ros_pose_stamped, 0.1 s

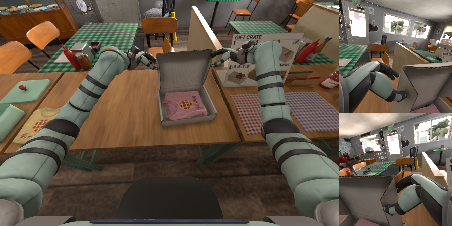R 663 -203 233, 0 81 -58, 100 2 3, 43, tips 12 13 105, 18 68 105, 4 68 105. L 638 65 234, 14 -80 -58, -99 -15 -3, 39, tips 12 -14 104, 18 -65 105, 3 -67 105. Base. Head 0 47. Camera 146 0 542, 57 0 -82, 0 -100 0
right_pose: {position: {x: 0.6625, y: -0.2035, z: 0.2328}, orientation: {x: -0.617, y: -0.642, z: -0.330, w: 0.315}}
right_gripper: {position: 0.0430}
right_thumb: {thumb_x: 0.0122, thumb_y: 0.0127, thumb_z: 0.1045}
right_index: {index_x: 0.0176, index_y: 0.0682, index_z: 0.1054}
right_middle: {middle_x: 0.0036, middle_y: 0.0684, middle_z: 0.1050}
left_pose: {position: {x: 0.6378, y: 0.0646, z: 0.2336}, orientation: {x: 0.669, y: -0.585, z: 0.357, w: 0.288}}
left_gripper: {position: 0.0389}
left_thumb: {thumb_x: 0.0117, thumb_y: -0.0143, thumb_z: 0.1043}
left_index: {index_x: 0.0178, index_y: -0.0647, index_z: 0.1053}
left_middle: {middle_x: 0.0035, middle_y: -0.0669, middle_z: 0.1049}
base: {forward: 0.0000, left: 0.0000, turn_left: 0.000}
head: {pan: 0.000, tilt: 0.821}

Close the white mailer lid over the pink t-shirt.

right_pose: {position: {x: 0.6558, y: -0.2029, z: 0.2311}, orientation: {x: -0.608, y: -0.650, z: -0.332, w: 0.313}}
right_gripper: {position: 0.0280}
right_thumb: {thumb_x: 0.0132, thumb_y: 0.0267, thumb_z: 0.1025}
right_index: {index_x: 0.0176, index_y: 0.0582, index_z: 0.1044}
right_middle: {middle_x: 0.0036, middle_y: 0.0634, middle_z: 0.1050}
left_pose: {position: {x: 0.6321, y: 0.0623, z: 0.2329}, orientation: {x: 0.661, y: -0.596, z: 0.360, w: 0.280}}
left_gripper: {position: 0.0350}
left_thumb: {thumb_x: 0.0127, thumb_y: -0.0123, thumb_z: 0.1043}
left_index: {index_x: 0.0178, index_y: -0.0657, index_z: 0.1053}
left_middle: {middle_x: 0.0035, middle_y: -0.0659, middle_z: 0.1049}
